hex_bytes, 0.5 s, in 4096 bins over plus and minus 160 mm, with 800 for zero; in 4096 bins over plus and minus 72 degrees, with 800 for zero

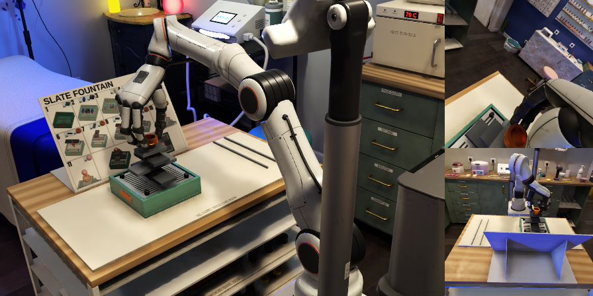R -228 552 1231, 0 100 -1, -62 0 -79, 41, tips 21 32 177, 34 93 179, 9 95 178, -14 57 94, -30 55 84. Base. Camera 740, -2 43 90, 100 5 0

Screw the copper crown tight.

7E87FA8238017F995CD6A8158E27D67F37A17E28007B77E48018037C98128027CE800800800
